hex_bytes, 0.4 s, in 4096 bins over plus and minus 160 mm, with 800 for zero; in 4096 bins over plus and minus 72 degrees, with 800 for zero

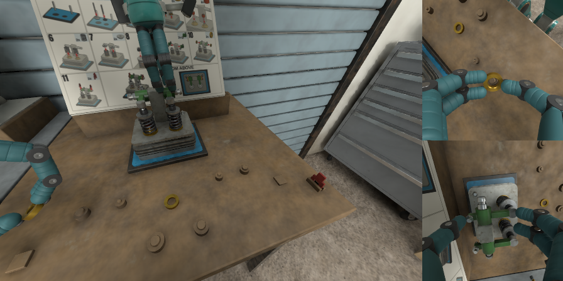R -95 99 303, 10 99 -8, 26 -10 -96, 66, tips 0 -46 145, 12 38 140, -12 36 139. L -217 176 80, 42 90 9, -47 30 -83, 17, tips 0 19 129, 12 -15 131, -12 -15 130. Base. Head -17 40. Camera 252, 0 64 77, 100 0 0

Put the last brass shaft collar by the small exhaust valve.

7E19C77158227D3B139698008587C68007DD7E98007EA7EA67652C73B9839FE64FFB4800800800800800800800800800800800800800800
